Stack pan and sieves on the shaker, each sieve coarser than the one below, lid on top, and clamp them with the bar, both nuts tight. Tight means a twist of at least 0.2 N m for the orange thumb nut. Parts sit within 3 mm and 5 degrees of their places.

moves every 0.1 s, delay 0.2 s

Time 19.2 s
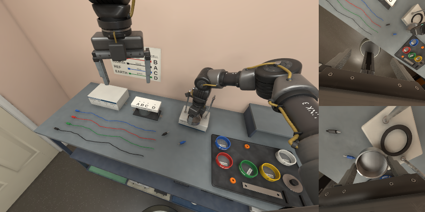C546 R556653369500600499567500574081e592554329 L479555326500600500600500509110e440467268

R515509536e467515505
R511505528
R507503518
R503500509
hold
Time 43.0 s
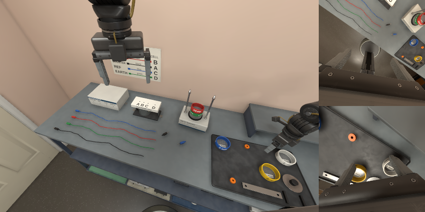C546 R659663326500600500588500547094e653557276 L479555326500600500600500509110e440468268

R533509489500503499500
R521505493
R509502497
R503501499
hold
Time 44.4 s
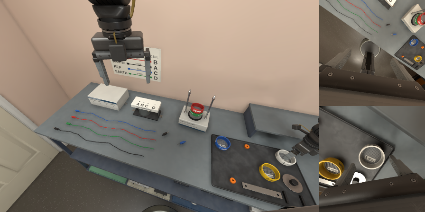C546 R681669319500600500591500541094e653562276 L479555326500600500600500509110e440468268

R499510500
R499518500
R499523500
R500521500
R500516500501500500479
R500508500
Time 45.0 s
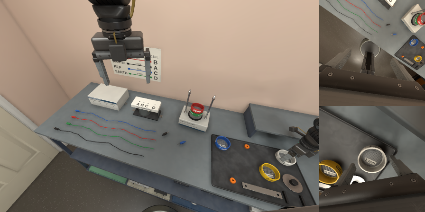C546 R681675319500600500591500541094e651566279 L479555326500600500600500509110e441468268

hold
R499499500500500500500
hold
hold
R500499500
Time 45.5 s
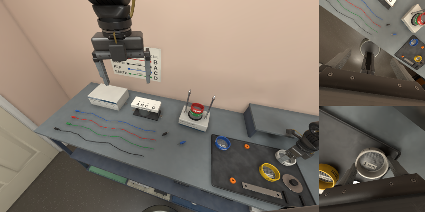C546 R681679319500600500591500541081e650569280 L479555326500600500600500509110e440468268

R500493500
R499485500
R492474502
R482467505500498500500
R464468512500496500500
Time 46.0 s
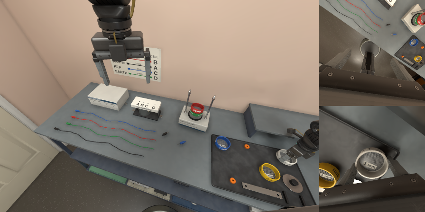C546 R681677319500600500591500541081e651567279 L479555326500600500600500509110e440468268

R448474517499495500500
R437478520499494500500
R434479521499494501500
R433479521500494501500
R433479522500494501500e490492523
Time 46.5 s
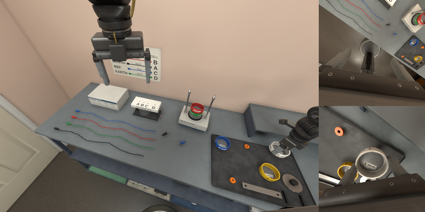C546 R665664324501600500589499545081e654559275 L479555326500600500600500509110e440468269

R433479521500494500500e486490528
R433478521500494500500
R433479521499494500500
R433479522499494501500
R433479522499494501500e471491540
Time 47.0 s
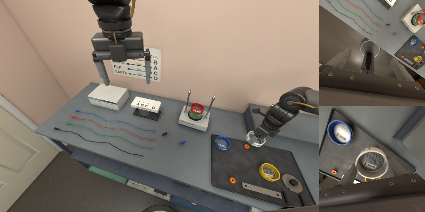C546 R629653336501600501583499555081e648555286 L479555326500600500600500509110e440468269

R434479521500494500500e466488540
R434479520500494500500e462486540
R434479520500494500500e456480540
R433478521500494500500e453479538
R434478522500493500500e450478535
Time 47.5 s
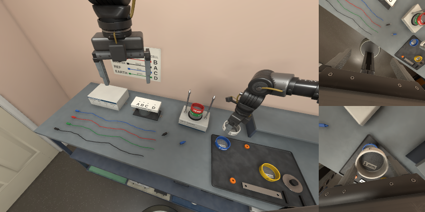C546 R597642346501600500577500563081e633550305 L479555326500600500600500509110e440468268

R435479523500493501500e445478532
R439482526500494501500
R453489533500495500500
R471497541
R492506545501498500500
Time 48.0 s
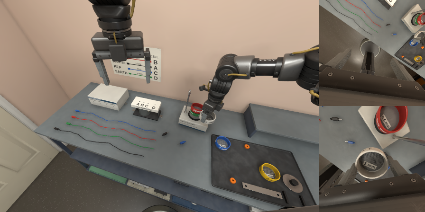C546 R568633356500600500571500571081e608539322 L479555326500600500600500509110e441468268

R508512546
R517515545
R518515540
R514511531
R509507521
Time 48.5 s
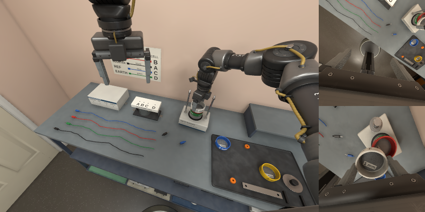C546 R560635378500600499567501574081e589543329 L479555326500600500600500509110e441468268

R505503511
hold
R502500500500500500500
hold
hold
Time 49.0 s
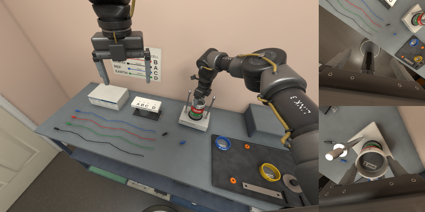C546 R564638388500600500567500574081e580549331 L479555326500600500600500509110e441468268

hold
R500504499
R500508499
R501510499
R501510499
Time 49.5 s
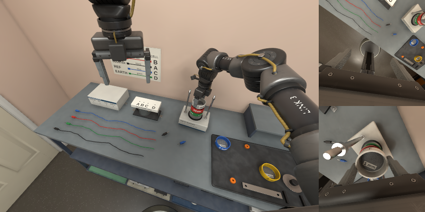C546 R564639388500600500567500574081e580549331 L479555326500600500600500509110e441468268

R501509499
R500507500
R500508500
hold
R501506501
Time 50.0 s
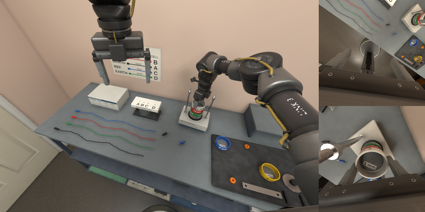C546 R564642388500600500568501574081e579552332 L479555326500600500600500509110e441468269

R501506501
hold
hold
R500499499500500500500
hold
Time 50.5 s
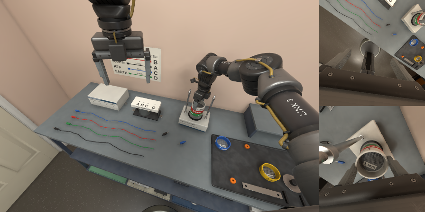C546 R564643388500600500567500574081e580552331 L479555326500600500600500509110e440468268

hold
hold
R500499500500500500513
R499500500
hold
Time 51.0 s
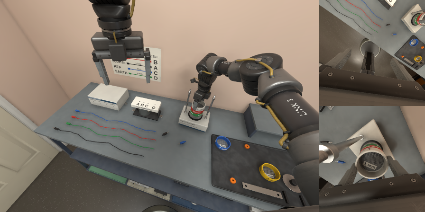C546 R565643388500600500567500574081e580552331 L479555326500600500600500509110e441468268

hold
hold
R500496499
R500490499
R498481494
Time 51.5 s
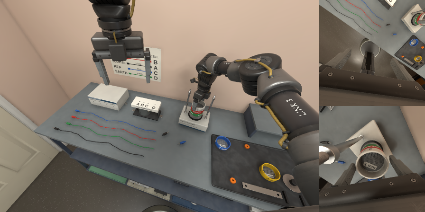C546 R564643388500600500567500574094e580552331 L479555326500600500600500509110e441468268

R495474487
R490475473
R484478461
R484483451e535483489
R487487448e528479489
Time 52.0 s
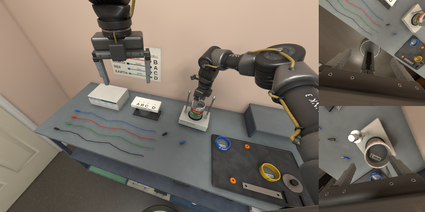C546 R562634381500600501568499574094e587545330 L479555326500600500600500509110e441468268

R500498451e529486488
R514510456e532497487
R529522465
R538528474
R543532480
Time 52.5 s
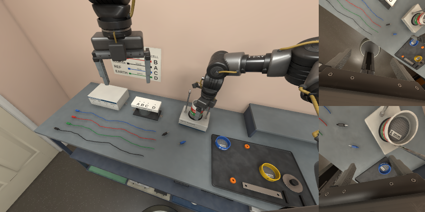C546 R560631360501600501567499574094e603538324 L479555326500600500600500509110e441468269

R544533482
R542532483
R541531482
R541532482
R542532483
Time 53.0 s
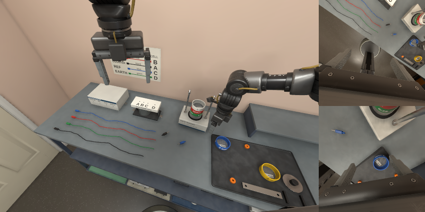C546 R582648348500600500567500574094e620547315 L479555326500600500600500509110e440468268

R536534486
R528536489
R515530494
R506521497
R500510499
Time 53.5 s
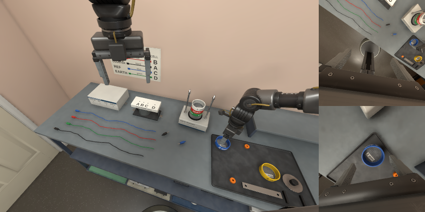C546 R599665341500600500567500574094e631557306 L479555326500600500600500509110e440468268

hold
hold
R500500500
hold
R500502500
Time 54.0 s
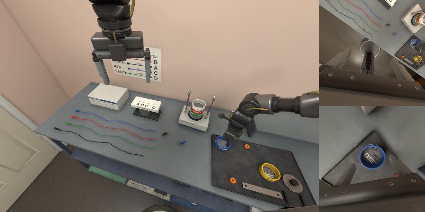C546 R600669341500600500567500574094e632560306 L479555326500600500600500509110e441468268

R500506500
R500512500
R499519501
R499523501
R500520501
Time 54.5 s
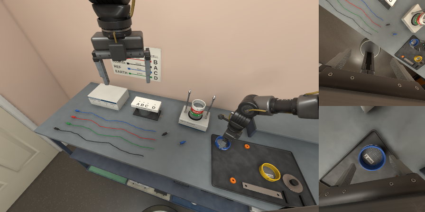C546 R600672341500600500567500574094e631562306 L479555326500600500600500509110e441468268

R500513501
R500506500
hold
hold
R500499500500500500479
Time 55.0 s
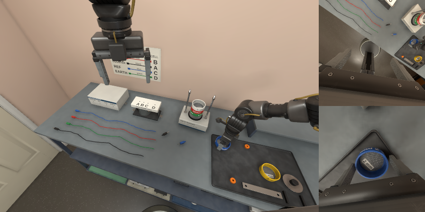C546 R600679341500600500567500574094e629567307 L479555326500600500600500509110e441468268

hold
hold
hold
hold
hold
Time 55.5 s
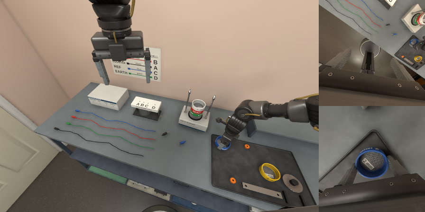C546 R600679341500600500567500574081e629567307 L479555326500600500600500509110e440468268

R500498500
R500492500
R498481501e503486500
R493468502e503478501
R485459505
R474457510
R465458514
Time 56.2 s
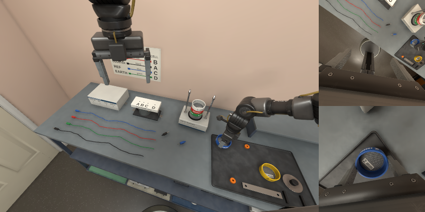C546 R599673342500600501568500574081e630563307 L479555326500600500600500509110e440468268

R459459516
R459460516
R459459517e473476519
R461460516e471475518
R461459515e469474517
